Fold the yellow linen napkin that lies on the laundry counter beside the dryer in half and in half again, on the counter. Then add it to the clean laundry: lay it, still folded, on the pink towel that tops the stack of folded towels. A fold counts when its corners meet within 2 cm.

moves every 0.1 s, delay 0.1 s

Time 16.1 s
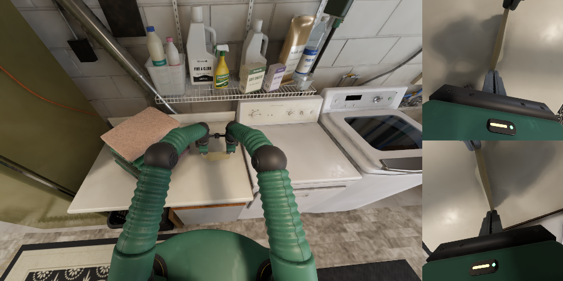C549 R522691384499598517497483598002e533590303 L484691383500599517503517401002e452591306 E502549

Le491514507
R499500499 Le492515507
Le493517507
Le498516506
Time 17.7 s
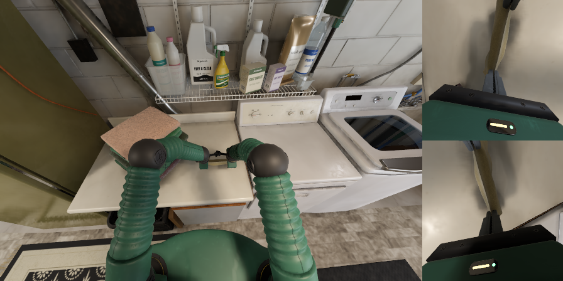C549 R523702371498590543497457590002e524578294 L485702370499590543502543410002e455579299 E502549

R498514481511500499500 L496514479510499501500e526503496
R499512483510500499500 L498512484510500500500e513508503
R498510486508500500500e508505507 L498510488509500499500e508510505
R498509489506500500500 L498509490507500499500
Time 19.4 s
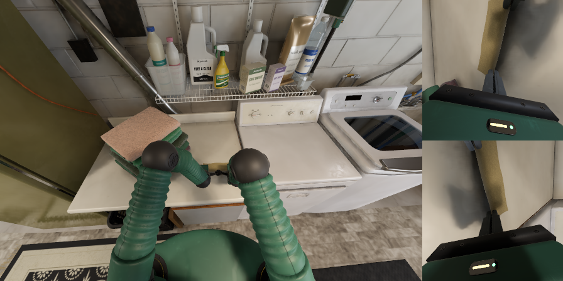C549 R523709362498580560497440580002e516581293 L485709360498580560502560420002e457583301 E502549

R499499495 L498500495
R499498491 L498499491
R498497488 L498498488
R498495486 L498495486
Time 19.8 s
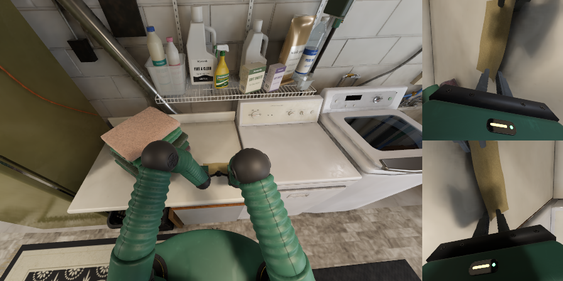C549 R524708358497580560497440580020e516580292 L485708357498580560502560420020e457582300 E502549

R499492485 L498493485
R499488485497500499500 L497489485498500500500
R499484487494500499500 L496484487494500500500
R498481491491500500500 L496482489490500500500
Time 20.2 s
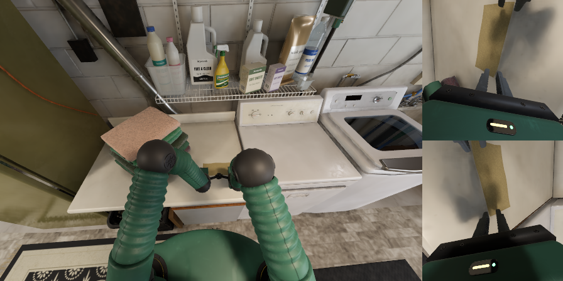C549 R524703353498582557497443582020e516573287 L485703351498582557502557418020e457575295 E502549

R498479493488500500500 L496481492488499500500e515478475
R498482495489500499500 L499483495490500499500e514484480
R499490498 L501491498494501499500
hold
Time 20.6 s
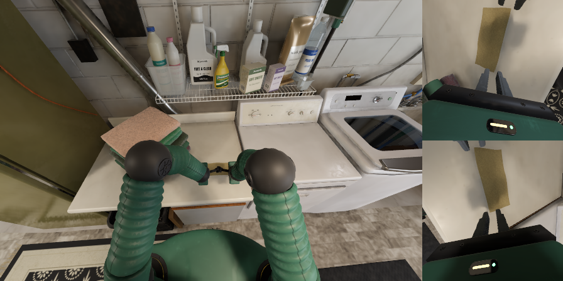C549 R524696351498589546497454589020e521567282 L485696350499589545502545411020e458568288 E502549

hold
hold
hold
hold
R498501498 L498502497
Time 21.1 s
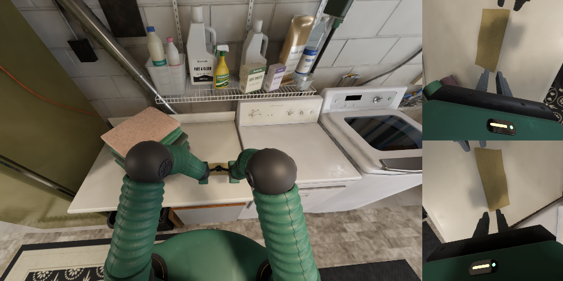C549 R524696351498589546497454589020e521567282 L485696350499590545502545411020e459568287 E502549

hold
R498501498
hold
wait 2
R496501497501506505500 L500501501499492498540
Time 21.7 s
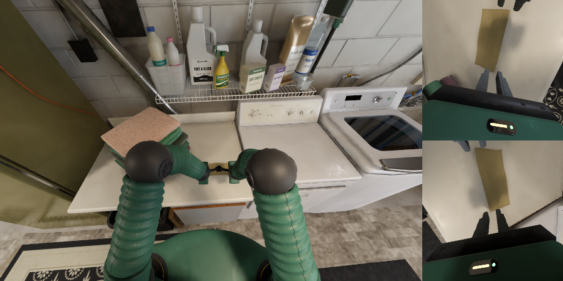C549 R524696351498589546497454589020e521567282 L485696349498589545502545411020e459568287 E502549

R494500495503511510500 L501500503498485496540
R494500493504514512500 L503500504497483495540
R493501492504514512500 L504500505497483496540
R491501491504514512500 L505500506496482496540
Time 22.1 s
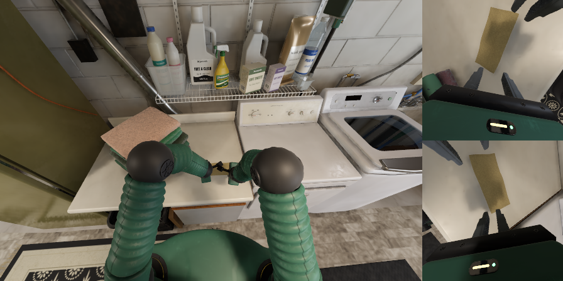C549 R522695349494586550517452586020e525566283 L487695351495591541522541411066e459569289 E502549

R490501491504514512500 L505500506496482495535
R489501492504513512500 L506500506496482495500
R489502493503513512500 L506500507496482495500
R488502494504513512500 L507501506496483496500
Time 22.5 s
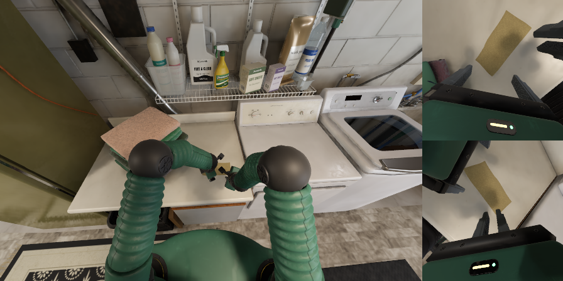C549 R519696346489582557542452577020e528566284 L490695354491594533547534418108e457573293 E502549

R488502495504514512500 L507501506496483496500
R488503496504514512500 L507501506496483495500
R488503497504513511500 L506502506496482495500
R488503497504513511500 L507503505496482496500
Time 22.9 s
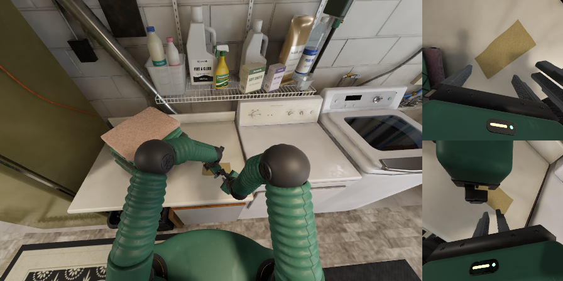C549 R515696344488577563564458564020e529569287 L493695357489596525568525431108e457578297 E502549

R488503498504514512500 L508503505496483496500
R488503499504514512500 L508504505497483496500
R488503501505513512500 L508504505497482496500
R488503501505513512500 L508504504496482495500
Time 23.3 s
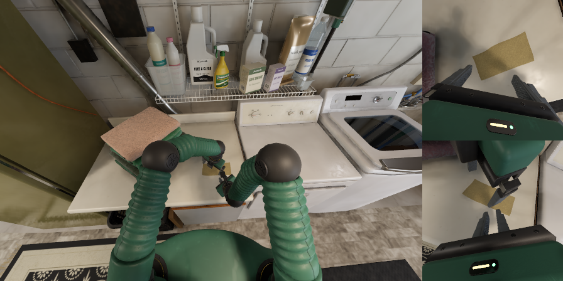C549 R511697344488571569582467547020e528573291 L497696359490598517585518450108e459583301 E502549

R488504501504514512500 L508505503496483495500
R488504502504514511500 L508505503496483496500
R489503502505513511500 L508505502496483496500
R492502501505513512500 L506505501496483495500
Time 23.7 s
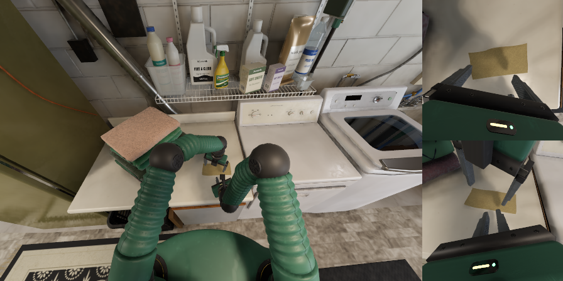C549 R507699344491565576594480528020e526580296 L501698361492599508596510472108e461589304 E502549

R494502501504514512500 L505505500497482495500
R495502502504514512500e513515512 L504503500497482496500
R495501501504512511500 L503502499496484496500
R497501501503508507500 L500501499498490497500
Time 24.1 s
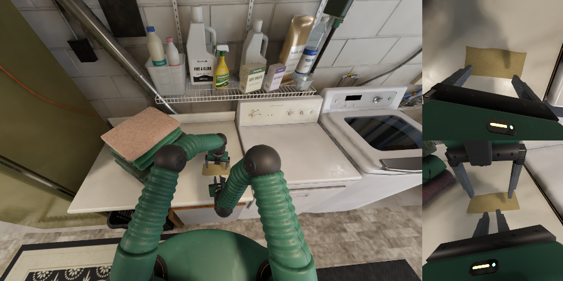C549 R505699345496559580600497508020e526586300 L504699362497600502600503498108e461593306 E502549

hold
L498501498
hold
R499500499
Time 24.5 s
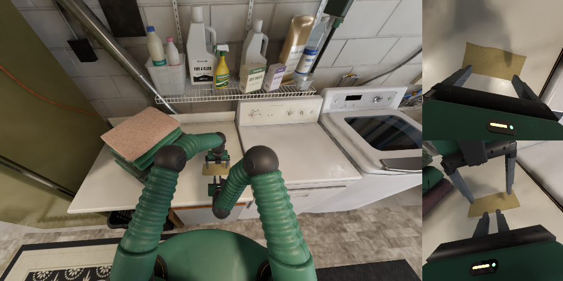C549 R504699345497558582600501503020e526587300 L504700362499600501600501504108e461593306 E502549

R499502503 L498503499
R498507508 L498508499
R497512514 L497514499
R497514519 L497518500500500499500
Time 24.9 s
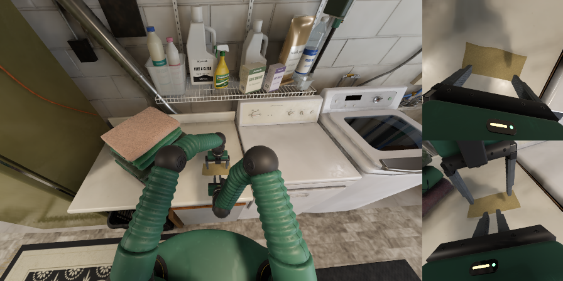C549 R504701347497558582600501503020e525589302 L504702362499600501600501503108e461595306 E502549

R498515519500500499500 L497518500
R498512516501500499500 L497516499
R498509512 L498512498
R498507509 L498509498500501499500
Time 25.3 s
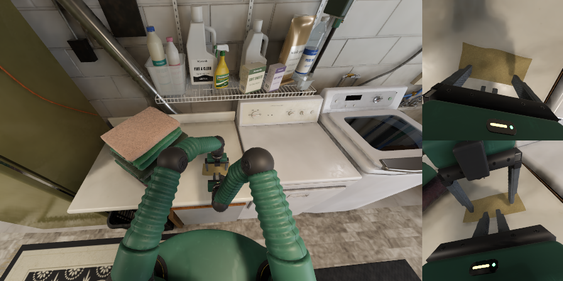C549 R504706355498557582600500503020e525594303 L504709362499600500600501504108e461599307 E502549

R499505506 L498505499
hold
hold
hold
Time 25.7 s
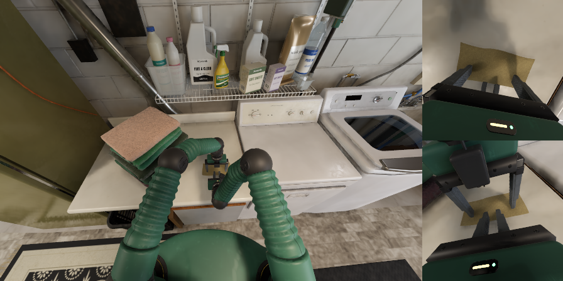C549 R504708357498557582600500503020e525595304 L503710362500600500600500503108e461600308 E502549

L499501498
L499503498
L498504498
L498505499
L498506499
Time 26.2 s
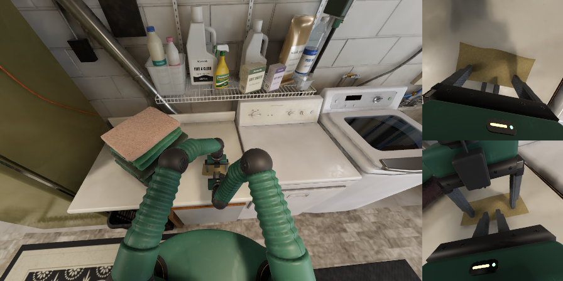C549 R504708357497557582600500503020e525595304 L503711362500600500600500503108e461601308 E502549

L499506498
hold
hold
hold
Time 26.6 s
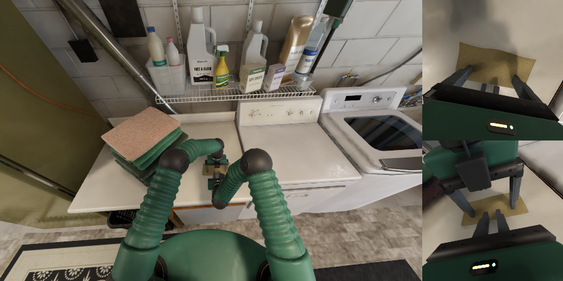C549 R504708357497557582600500503020e526595305 L504712363500600500600500503108e462601309 E502549

hold
L499505498499500500490
L499505498499500500490
L499505498500500500490
L498505498500500500490
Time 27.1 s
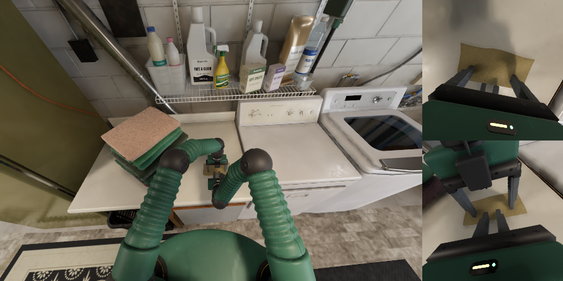C549 R504708357497557582600500503020e525595305 L504712363500600500600500503098e462602309 E502549

L498505498500500500490
L498505498500500500490
L498505498500500500490
L498505498500500500490
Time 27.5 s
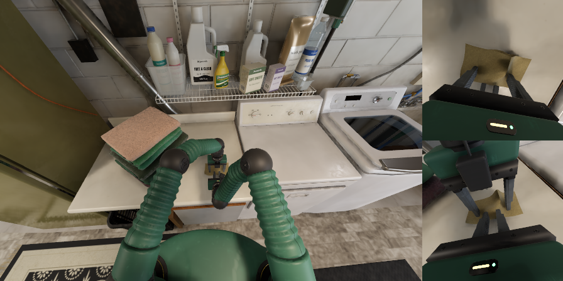C549 R504708357497557582600500503020e525595305 L504712363500600500600500503079e462601309 E502549

L498505498499500500490
L497505499499500500496
R498501501
hold
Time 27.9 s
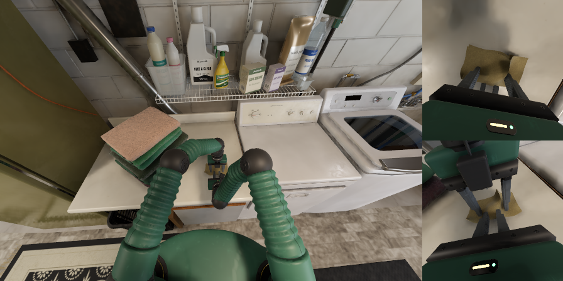C549 R504708357497557582600500503020e525595305 L504712363500600500600500503067e462602309 E502549

hold
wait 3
R498501500500500500522 L496505498500500500540
R498500500 L495505498500500500540
R499499501 L495505498500500500538
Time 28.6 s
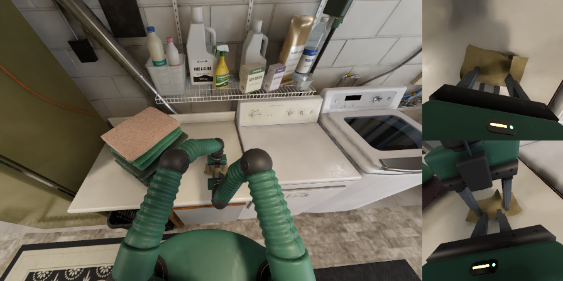C549 R503708357497557582600500503040e525595305 L503712363500600500600500503085e461601309 E502549

R499499501
R499499501 L498505498
hold
hold
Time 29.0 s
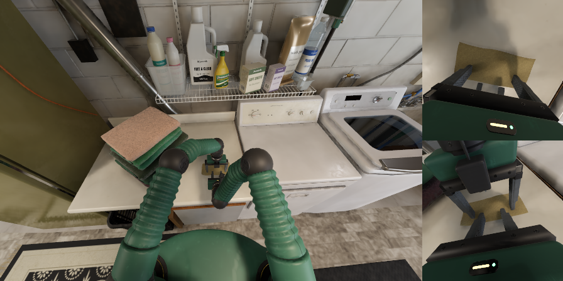C549 R504707357497557582600500503042e526595304 L503712363500600500600500503108e461601309 E502549

hold
hold
hold
R499501502
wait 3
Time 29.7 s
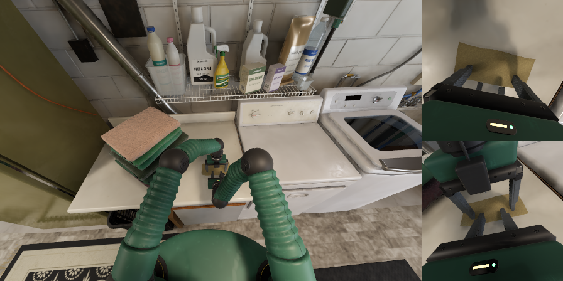C549 R504707358497557582600500503042e526595305 L503712363500600500600500503108e461601309 E502549

L498503498
L498500498
L499497499
L499493501
L499492505
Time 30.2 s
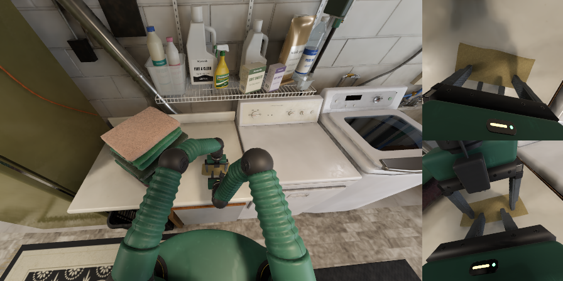C549 R504707357497557582600500503042e526594304 L503710363500600500600500503109e461600308 E502549

L498493510
L498496512
L499498511
L499500505
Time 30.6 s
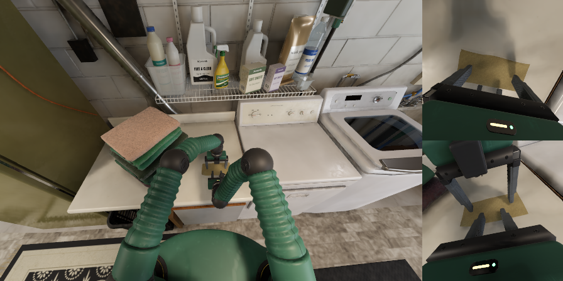C549 R504707357497557582600500503042e526594304 L503708368500600499600500503109e462604309 E502549

L498500500
hold
hold
hold
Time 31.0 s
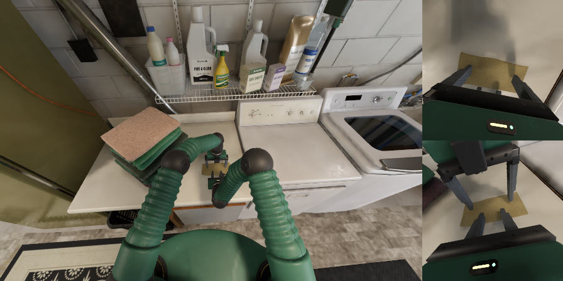C549 R504707357497557582600500503042e526594304 L503708368500600500600500503109e462604309 E502549

R498501500
R497503500
R497505499
R497506499
R497505500
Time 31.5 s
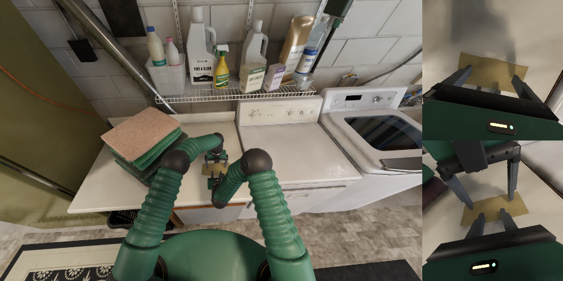C549 R503708357497557582600500503042e525596304 L503708368500600500600500503109e462604309 E502549

R498504500
hold
R499503499
hold
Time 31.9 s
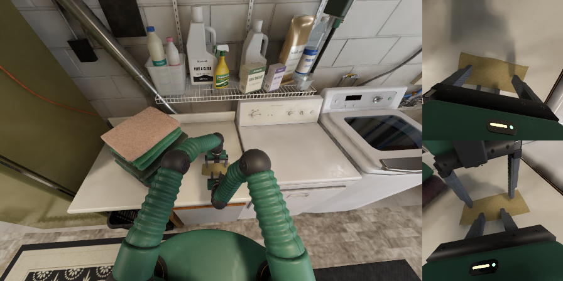C549 R503709358497557582600500503042e525597305 L503708368500600500600500503109e462604309 E502549

hold
hold
hold
R499503500499500499490
R499503500499500499490
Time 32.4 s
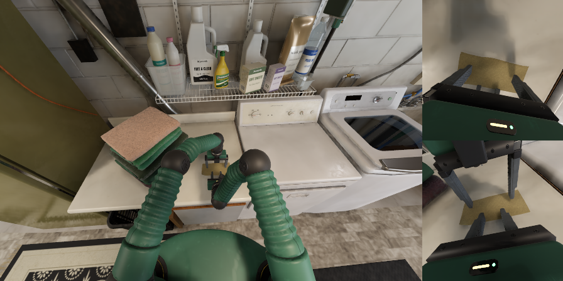C549 R503709358498557582600500503034e525597305 L503708369500600500600500503109e462604309 E502549

R499503500499500500490
R499503500500500500490
R499503500500500500490
hold
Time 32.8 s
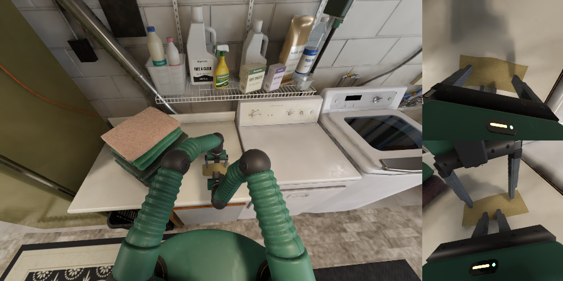C549 R503709358497556583600500503015e525597305 L503708369500600500600500503109e462604309 E502549

R499503500499500499497
hold
hold
hold
hold
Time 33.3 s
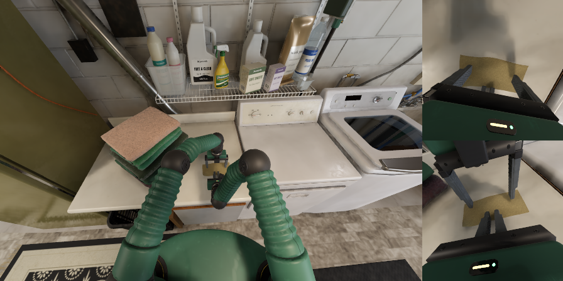C549 R503709358498557582600499503013e525597305 L503708369500600500600500503109e462604309 E502549

hold
R499503499500500500540
R499502499500500500540
R499500500499500500540
R498499500499500500536
R498498500
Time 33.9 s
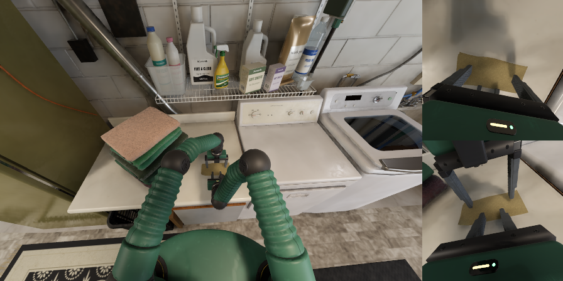C549 R503709358497557582600500503054e525596305 L503708368500600500600500503109e462604309 E502549

hold
hold
hold
hold
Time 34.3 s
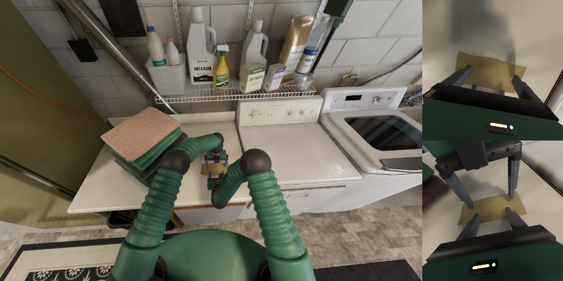C549 R503708357497557582600500503068e525596304 L503708368500600500600500503109e462604309 E502549

hold
R498500499
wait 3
R497500500
R494500500
R493500500
R494500499
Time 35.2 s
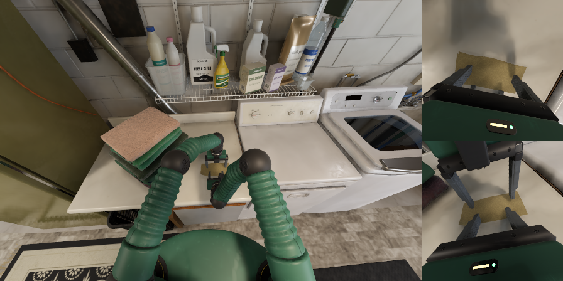C549 R502708357497557582600500503068e524596304 L503708368500600500600500503109e462604309 E502549

hold
hold
R499501500
hold
hold
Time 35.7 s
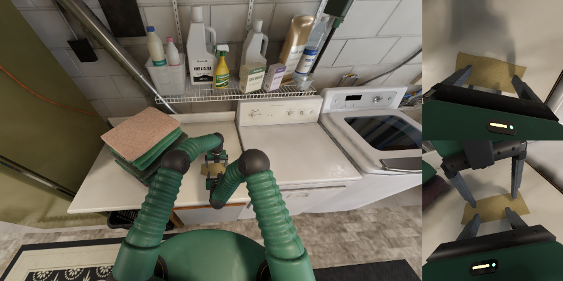C549 R501708357497557582600500503068e524596304 L503708368500600500600500503109e462604309 E502549

R499501500
R499502500
R499503500
R498504500
R498504500
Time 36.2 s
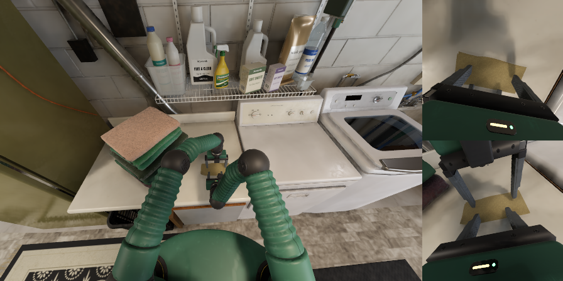C549 R501709357497557582600500503068e523597304 L503708368500600500600500503109e462604309 E502549

R498504499
hold
hold
hold
hold
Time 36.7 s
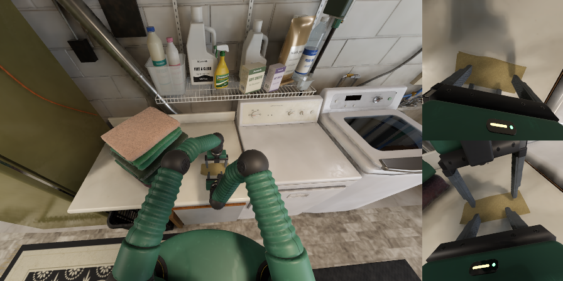C549 R501709358497556583600500503068e523597305 L503708369500600500600500503109e462604309 E502549

R498504500499500500490
R498504500499500500490
R499504500499500499490
R499504500499500499490
R499504500499500500490
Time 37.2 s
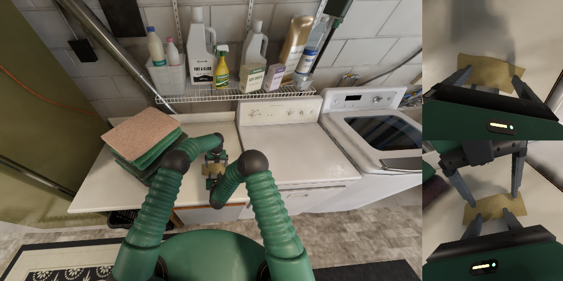C549 R501709358498557582600500503049e523597305 L503708369500600500600500503109e462604310 E502549

R499504499499500500490
R499504499499500500490
R499504499499500499490
R499504499499500499490
